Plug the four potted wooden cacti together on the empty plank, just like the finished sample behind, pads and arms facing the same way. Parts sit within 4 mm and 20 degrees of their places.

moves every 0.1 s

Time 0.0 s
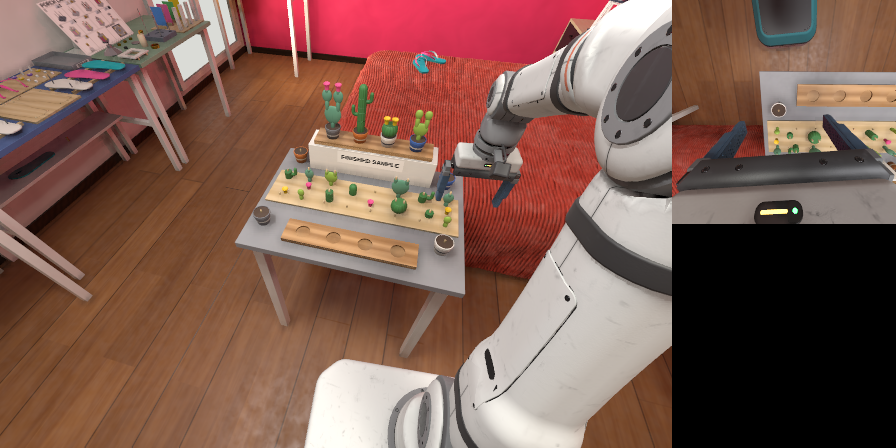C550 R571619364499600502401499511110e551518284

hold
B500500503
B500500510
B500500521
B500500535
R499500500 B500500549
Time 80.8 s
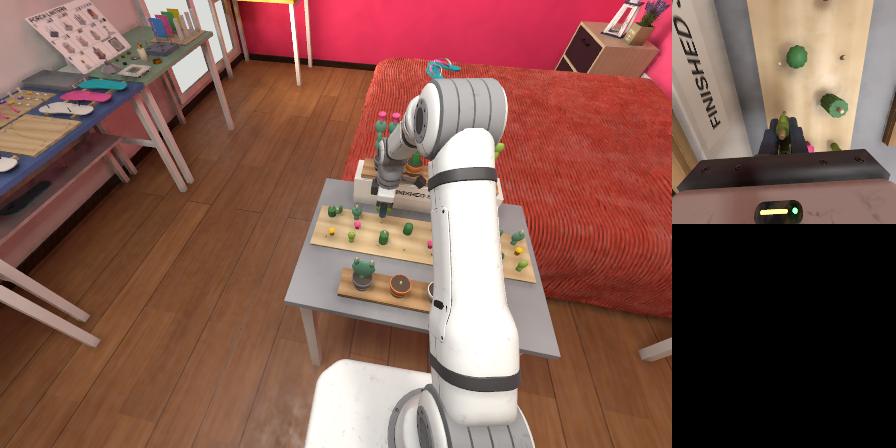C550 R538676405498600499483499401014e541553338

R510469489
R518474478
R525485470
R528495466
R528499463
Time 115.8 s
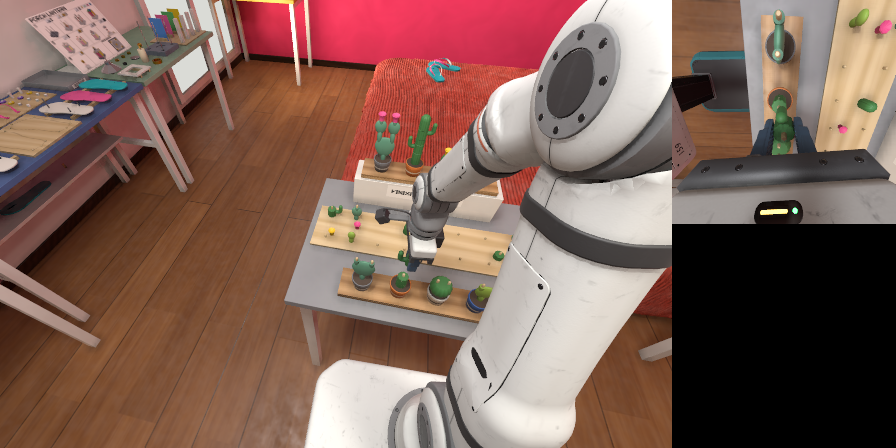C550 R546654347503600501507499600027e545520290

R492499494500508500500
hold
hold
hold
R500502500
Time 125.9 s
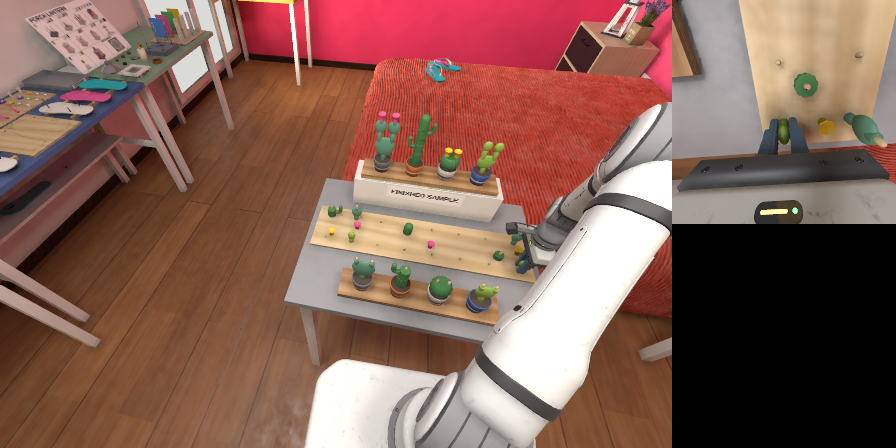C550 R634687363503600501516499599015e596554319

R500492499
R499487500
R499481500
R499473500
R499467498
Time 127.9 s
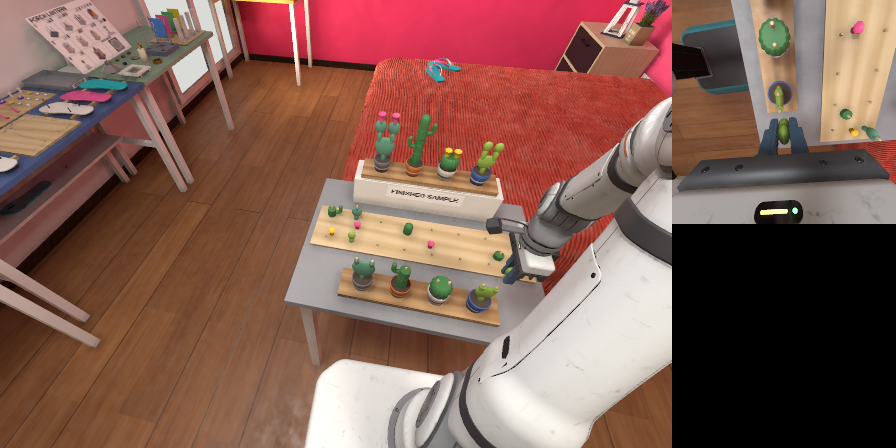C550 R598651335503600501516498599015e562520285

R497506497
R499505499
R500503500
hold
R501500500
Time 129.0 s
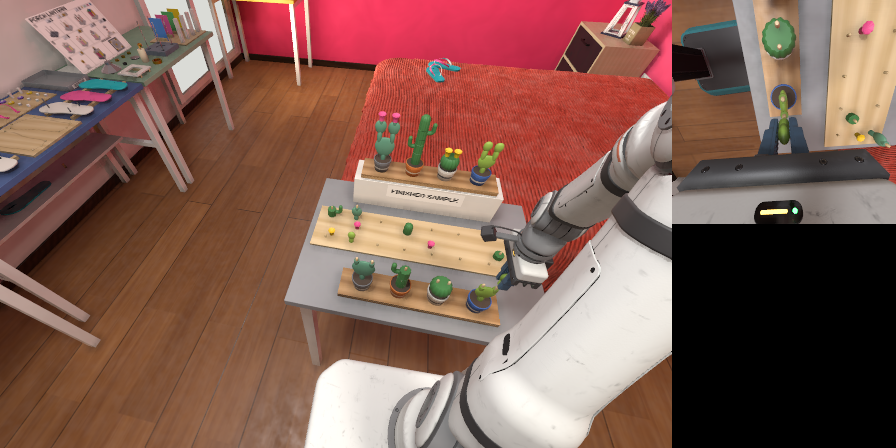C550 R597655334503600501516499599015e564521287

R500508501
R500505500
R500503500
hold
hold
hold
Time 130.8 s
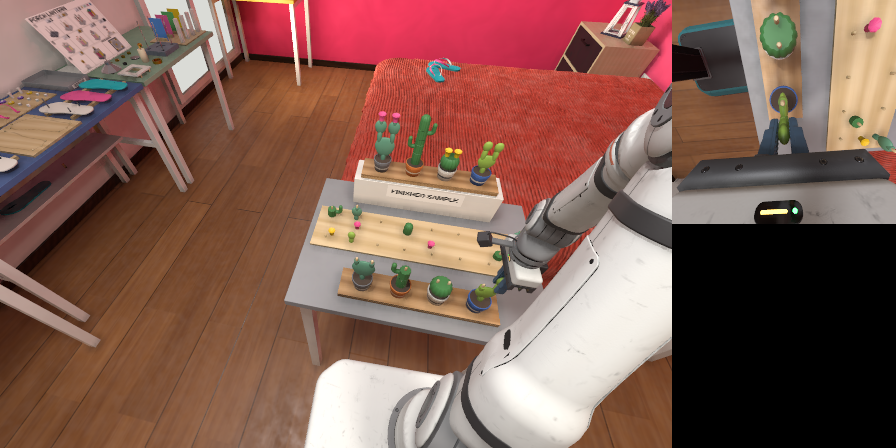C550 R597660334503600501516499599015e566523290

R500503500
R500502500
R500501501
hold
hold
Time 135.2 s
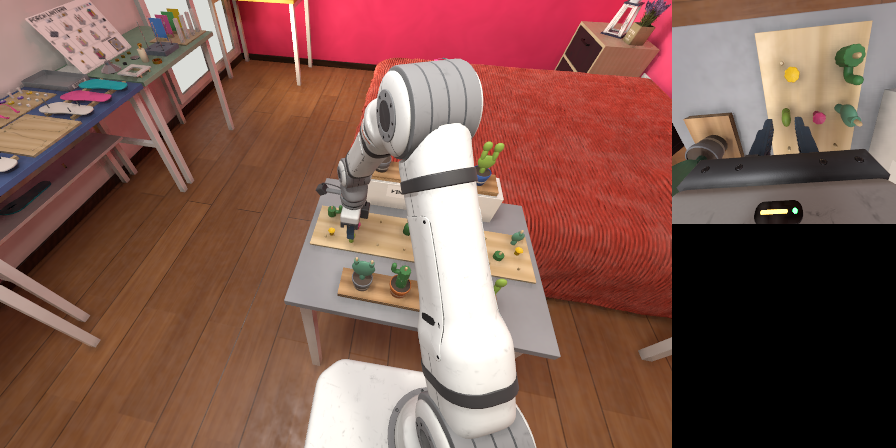C550 R513679388503600501516499599031e527546329

R500528500
R501522500
R501513501
R501508501
R500503500
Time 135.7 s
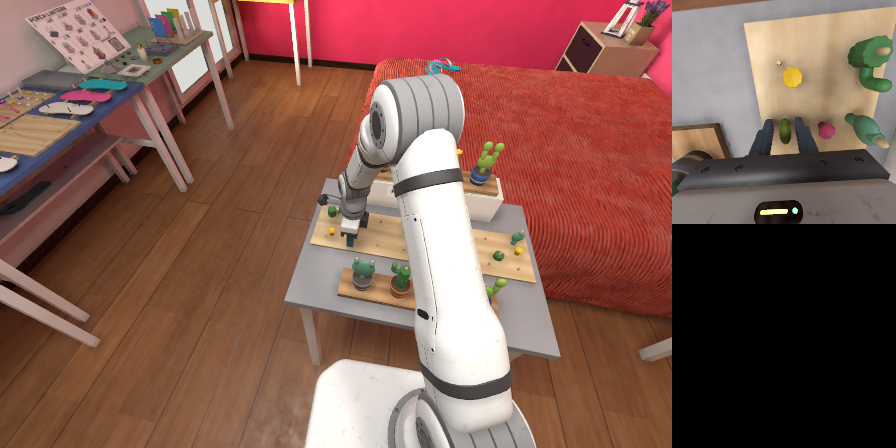C550 R514688389503600501516499599031e526552335

R500502500
R500500500
R501500500
hold
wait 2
R500499500500500500493
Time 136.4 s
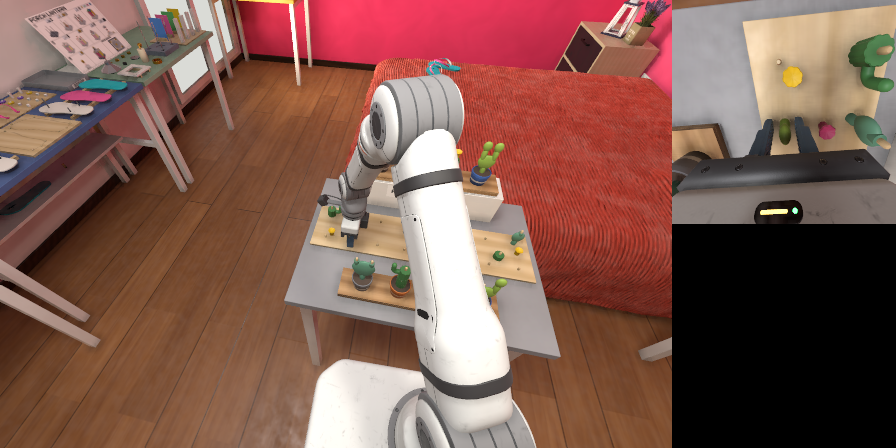C550 R514688389503600501516499599031e526552335

hold
R499499501
hold
R500500500500500500492
hold
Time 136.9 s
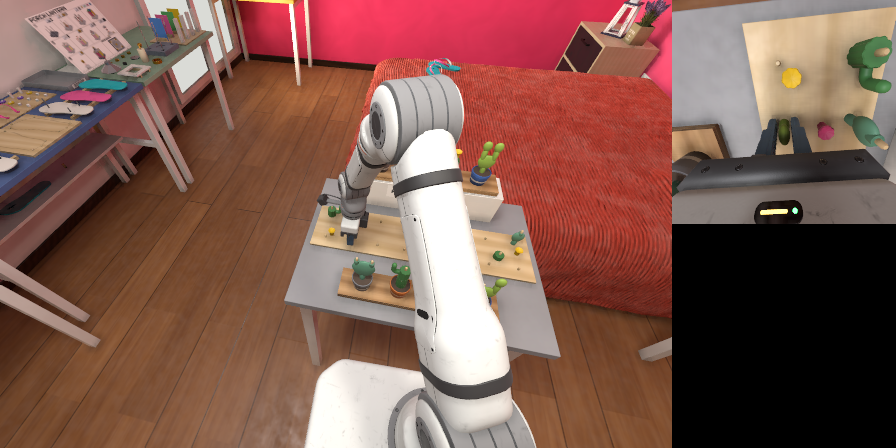C550 R513688389503600501516499599016e526552335

R500500500500500500494
R500500500
R500500500500500500494
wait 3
R500498499
R500496499
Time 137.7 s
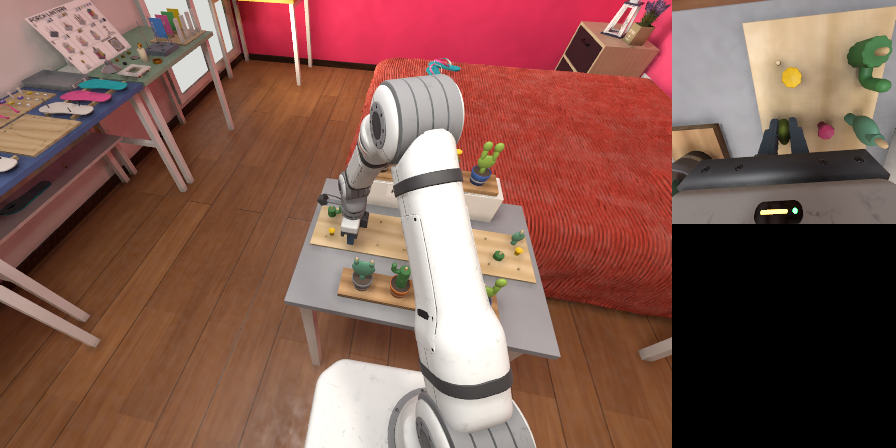C550 R513687389503600501516499599015e526552335

R500494500
R500492499
R501487499
R501481500
R499474500
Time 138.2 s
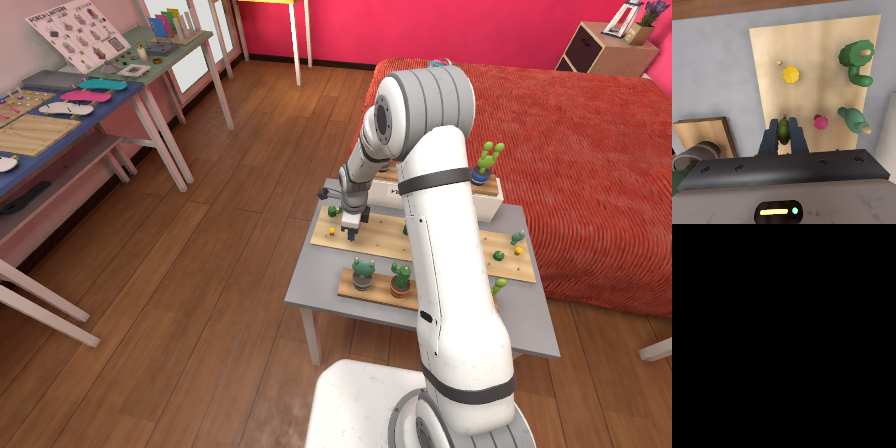C550 R514682389503600501516499599015e527548332

R498468501
R500461501
R502456501
R503455499
R507457497
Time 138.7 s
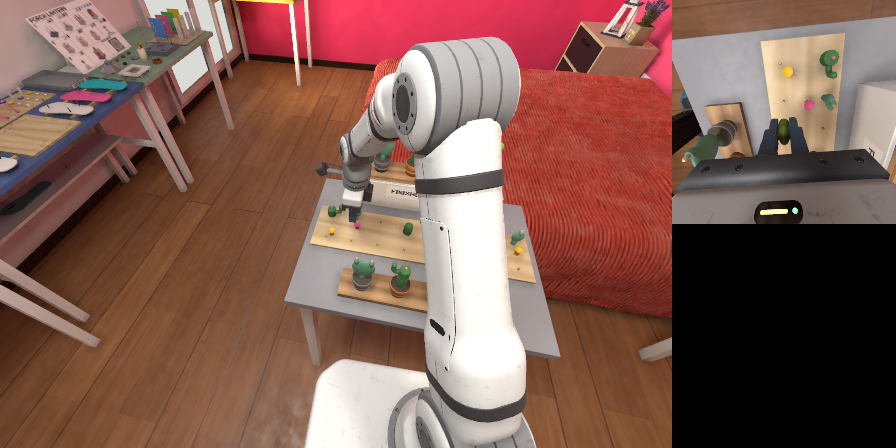C550 R514658389503600501516498599015e529538321

R521468491
R535481485
R542492482
R543498481
R543500481
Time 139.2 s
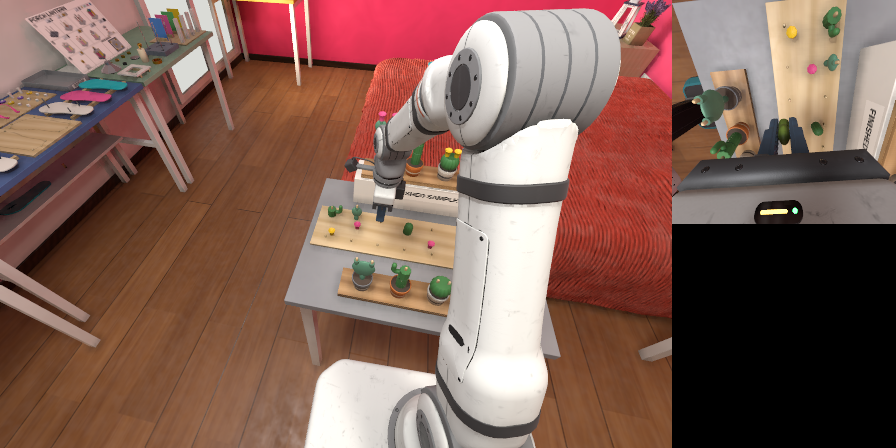C550 R534651380502600501516499599015e539530311

R543500481
R544499481
R544500481
R543499481
R542499481
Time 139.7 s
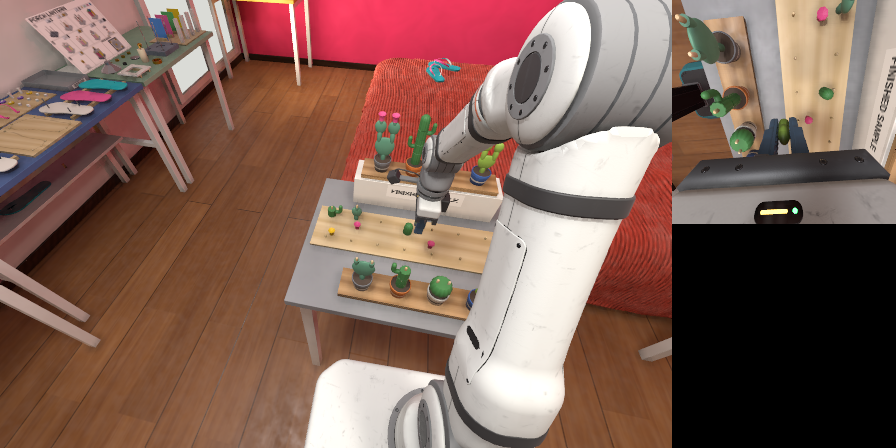C550 R557651370502600501516499599015e548526304

R542499480
R543500478
R541500474
R537500470
R531498465
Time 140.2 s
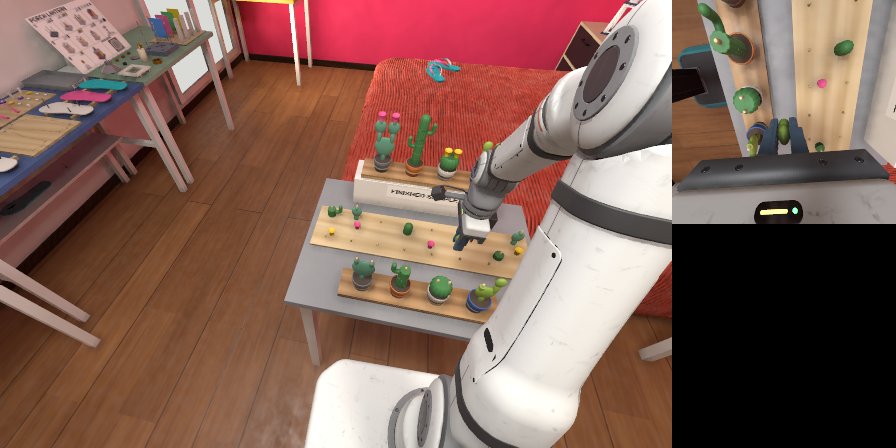C550 R578651356502600501516499599015e556523297

R526496462
R521497461
R518500464
R514503471
R511505478
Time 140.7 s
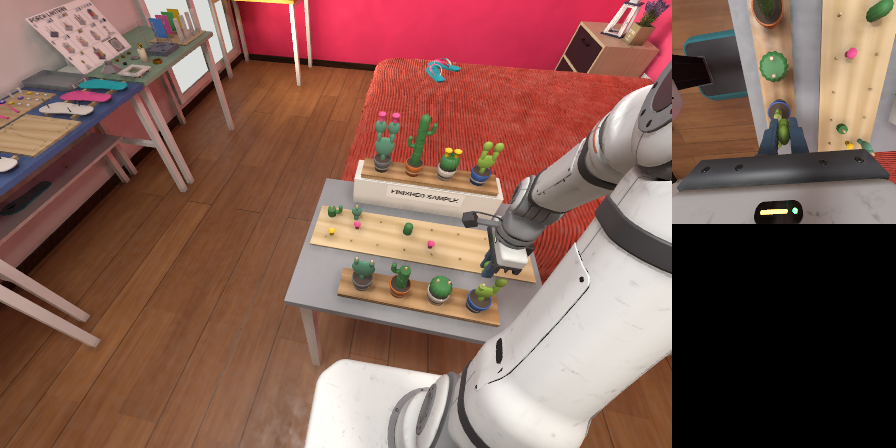C550 R588651339503600501516498599015e559520286

R506506487
R503505495
R501504498
hold
R500501499
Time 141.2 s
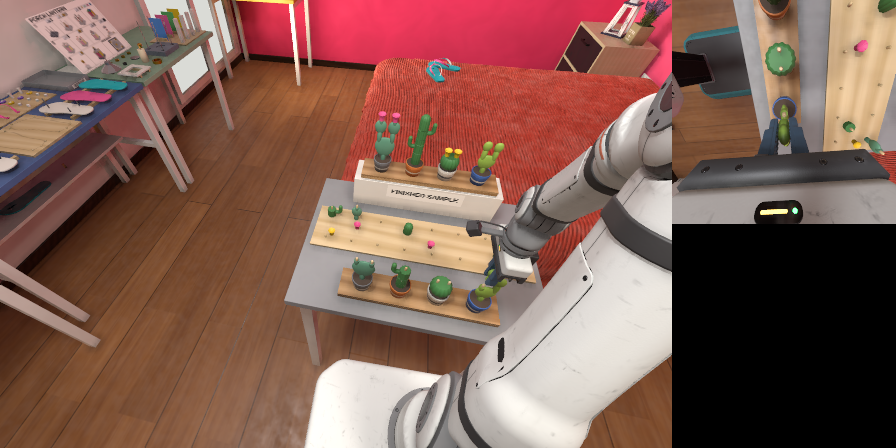C550 R590653336503600501516499599015e560520285

hold
hold
R500500500
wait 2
R499502501
R499505501
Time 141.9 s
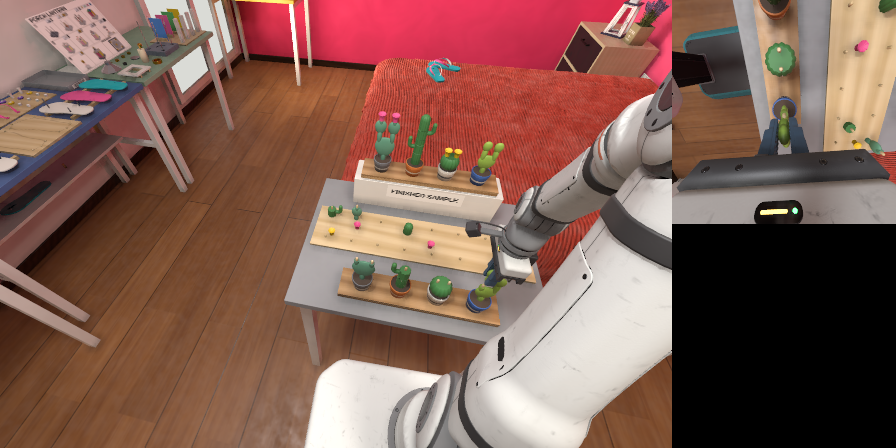C550 R589654336503600501516499599015e560520286

R499508501
R500508500
R500507500
R500506500
R500505500
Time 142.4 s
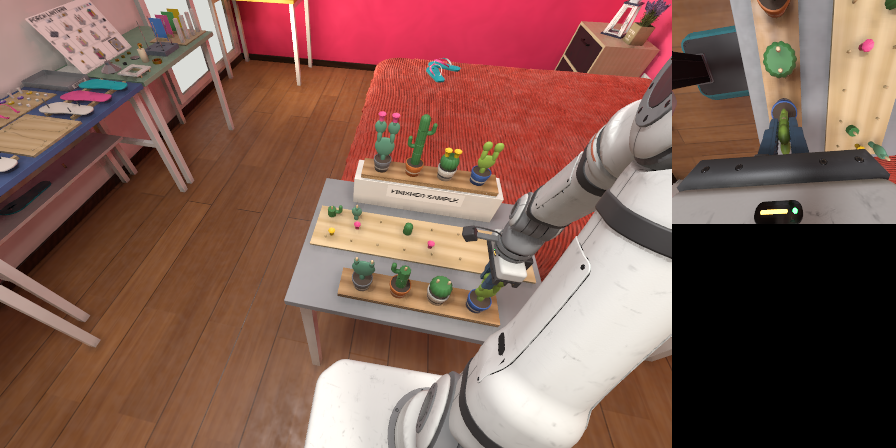C550 R589658336503600501516499599015e562521289

R500504500
R500503499
R501502499
R501501500
R500501500
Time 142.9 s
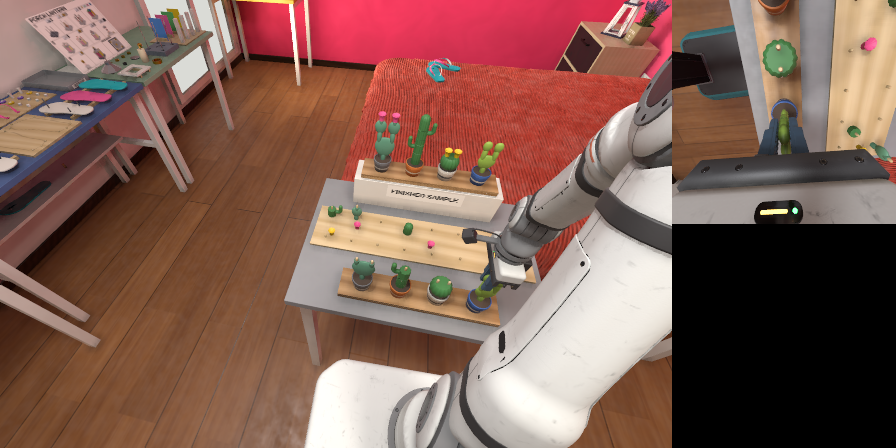C550 R589659336503600501516499599015e563522290

hold
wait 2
R500501500
R500503500
R500504500
R500503500
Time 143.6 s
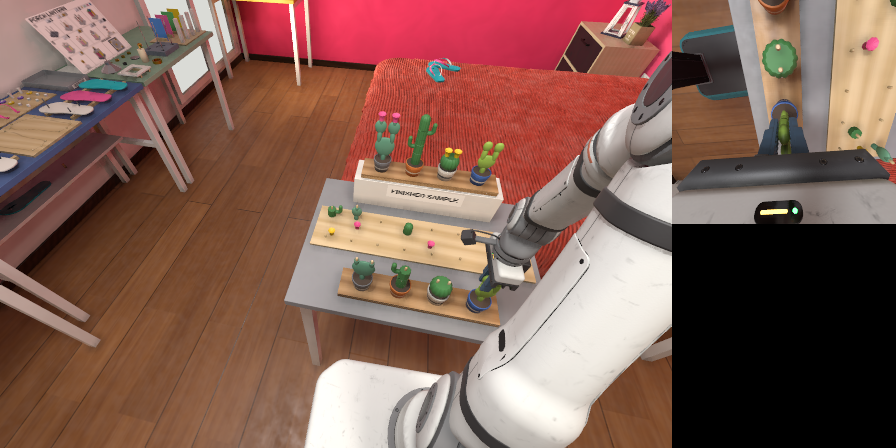C550 R589660336503600501516499599015e563522291

R500502500
R500502499
hold
hold
hold
R500500500500500500516
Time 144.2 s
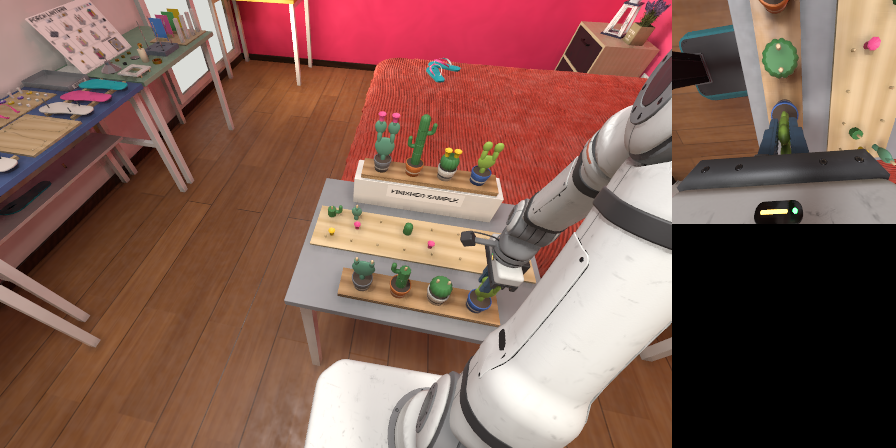C550 R589661336503600501516499599015e564523292

hold
hold
hold
hold
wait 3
R500497500
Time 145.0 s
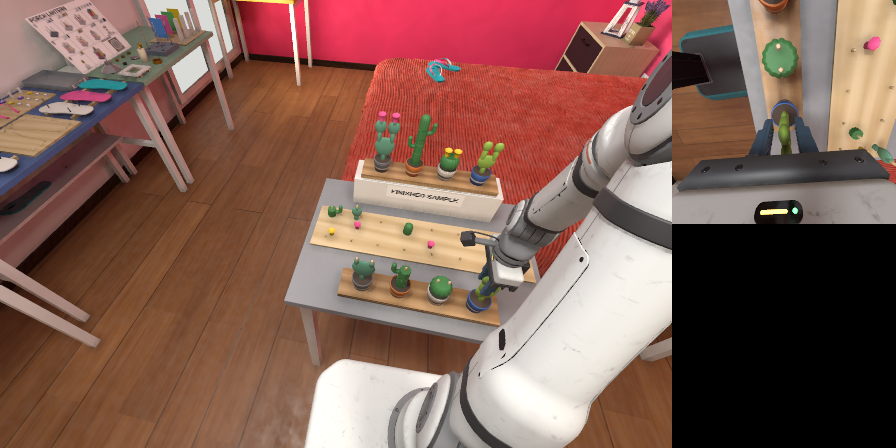C550 R589661336503600501516499599031e564523292

R499493500
R500487500
R501482501
R502477502
R505474505
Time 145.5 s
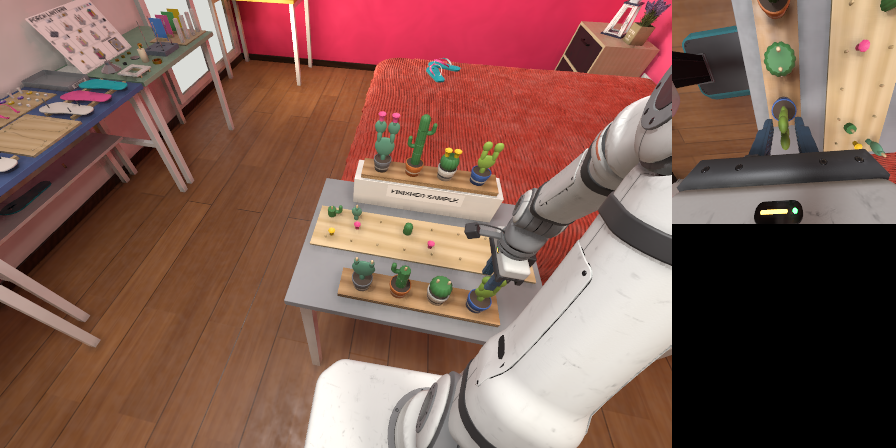C550 R590654336503600501516499599031e560520286

R515482514
R526494524
R531504531
R531508533
R530510532
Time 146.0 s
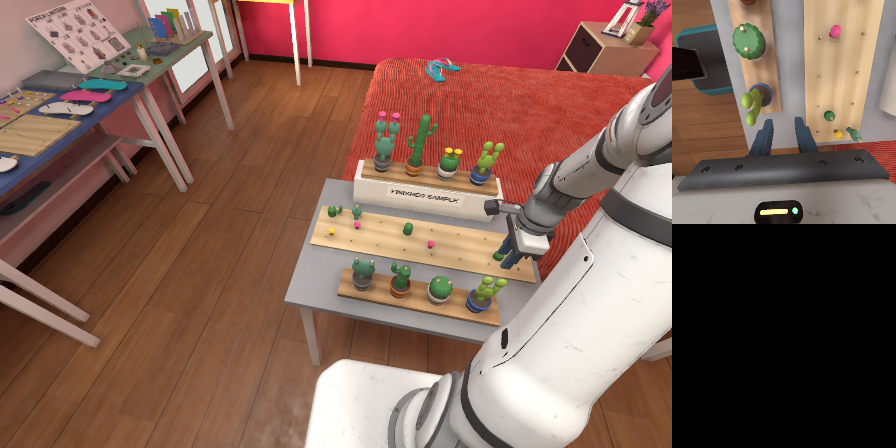C550 R600650347503600501516499599031e566524293

R531511533
R532510533
R532509533
R532508532
R531509531
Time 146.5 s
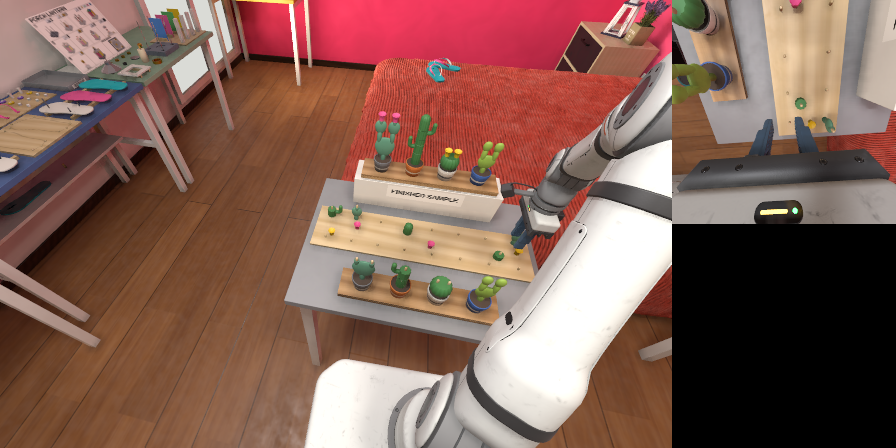C550 R619656366502600501516499599031e578535308

R532509531
R533510532
R531511532
R526514531
R518524522
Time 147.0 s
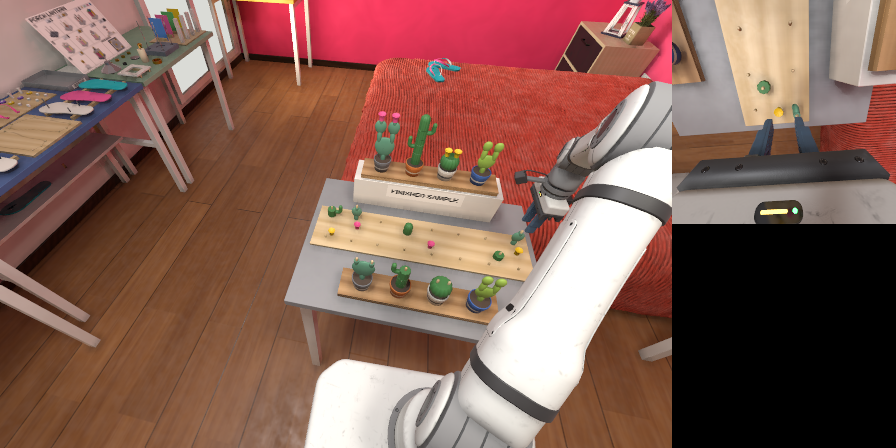C550 R635662383502600500516499599031e589550320

R510534511
R505535503
R503531500
R502526499
R501520500
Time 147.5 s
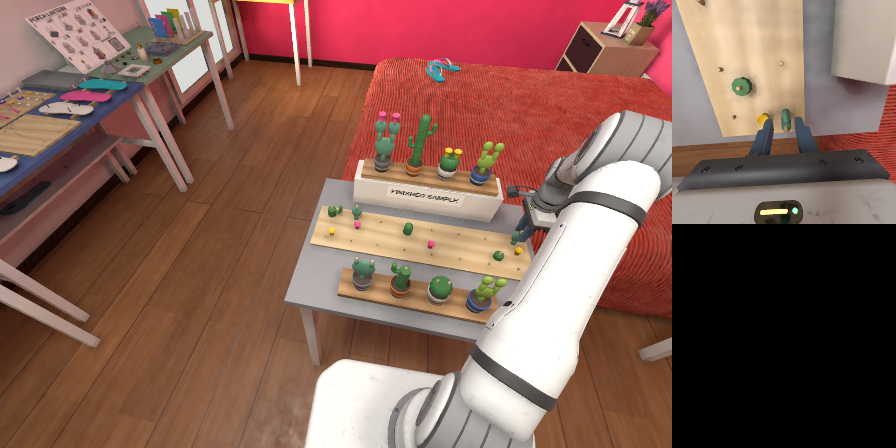C550 R639678386503600501516499599031e595561327

R500513500
R500507500
R500503500
R500502500
R500501500
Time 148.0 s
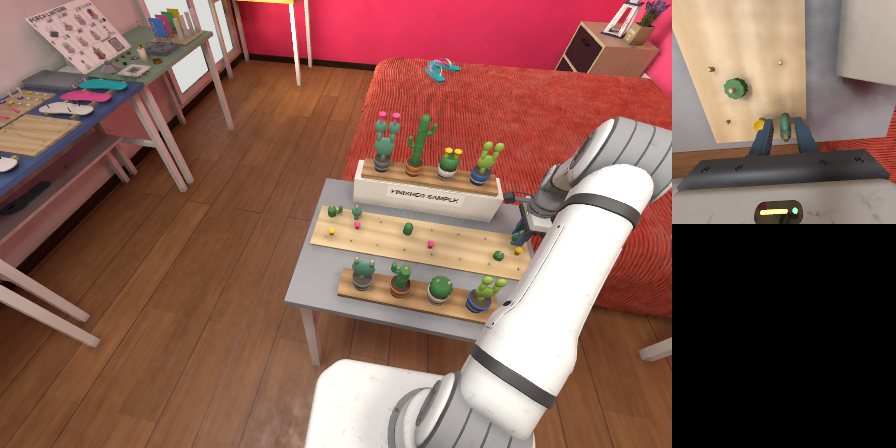C550 R639683386503600501516499599031e595563328

hold
hold
R500500501500500500493
hold
R500499501500500500492
R500499501500500500492
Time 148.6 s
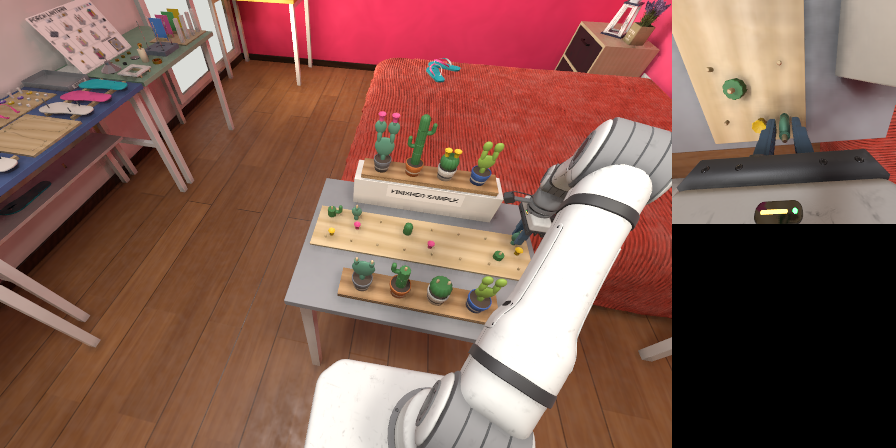C550 R639683387503600501516499599018e596563328

hold
R499500500500500500494
hold
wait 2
R500498500500500500494
R499496500
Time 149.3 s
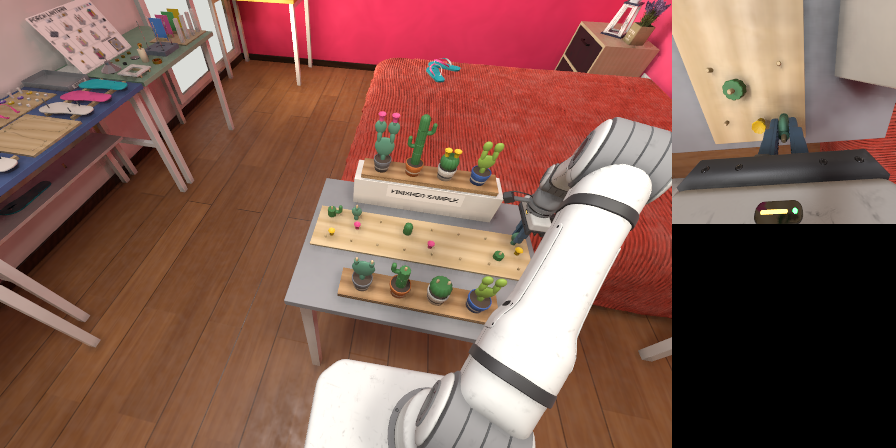C550 R639682387503600501516499599014e595563328

R499494500
R499492499
R500486499
R500480499
R500474500
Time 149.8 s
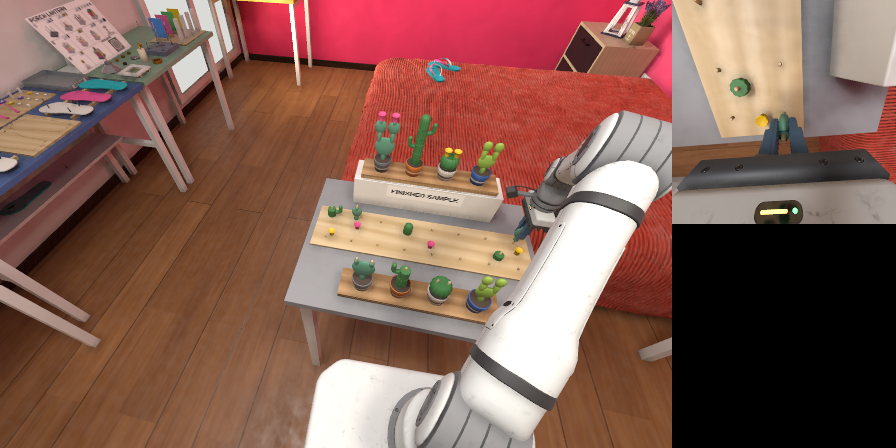C550 R639676387503600501516499599014e594560326

R500469500
R500461500
R500456499
R500453498
R498453497
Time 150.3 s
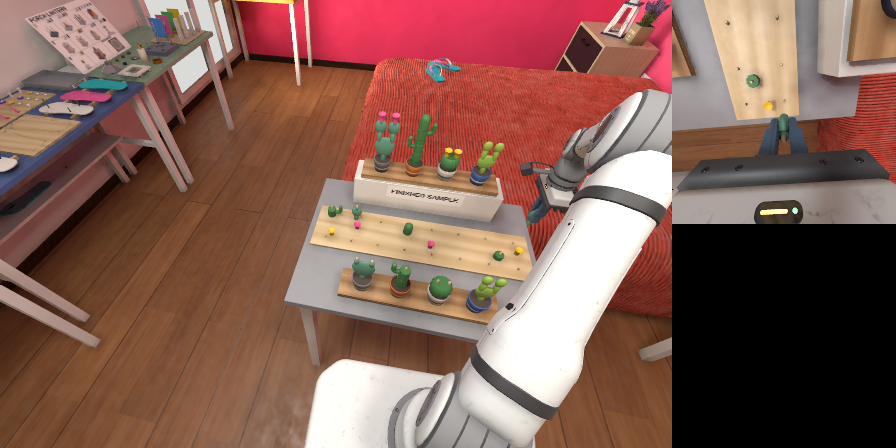C550 R639656386503600501516498599014e589550320

R488459496
R476468495
R464482494
R457494491
R454500490
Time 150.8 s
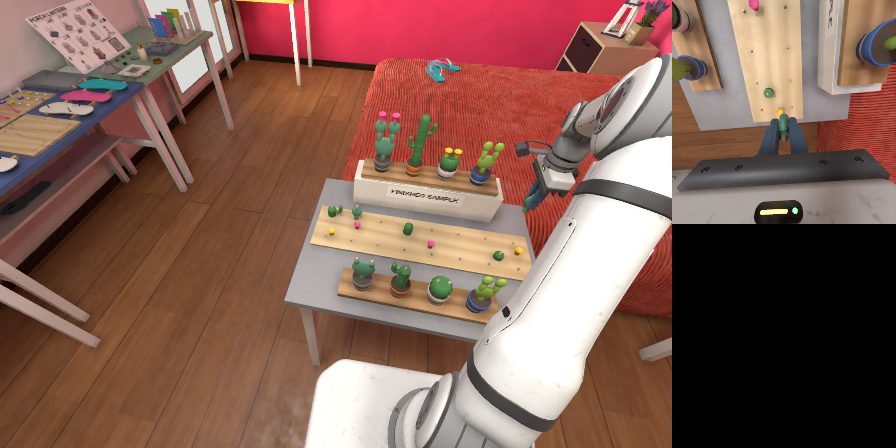C550 R627642384503600501516498599014e579538313

R454501490
R454500491
R453499491
R453499490
R454500490
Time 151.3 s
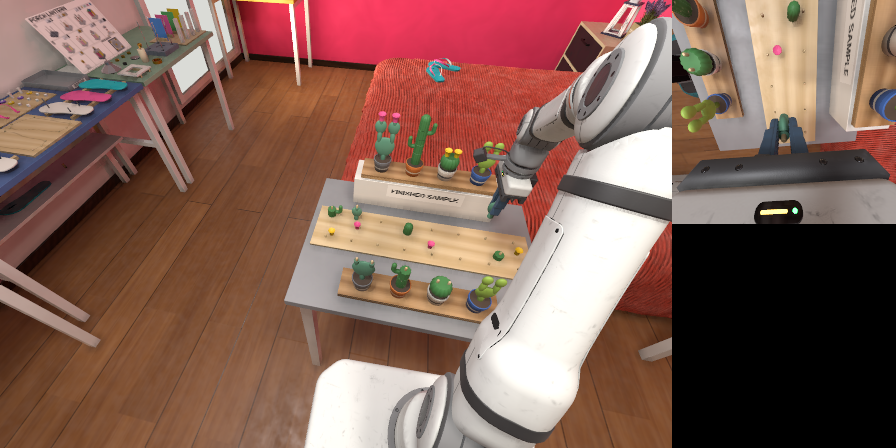C550 R602642379503600501516498599014e566530307

R455502489
R455502489
R454501489
R453500490
R453500491
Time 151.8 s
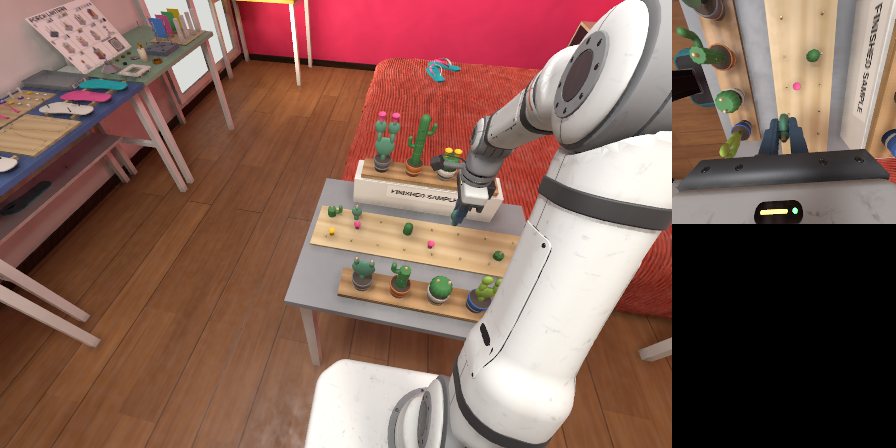C550 R575643373503600501516498599014e555525301

R454500491
R456500488
R457500486
R458499483
R458499480
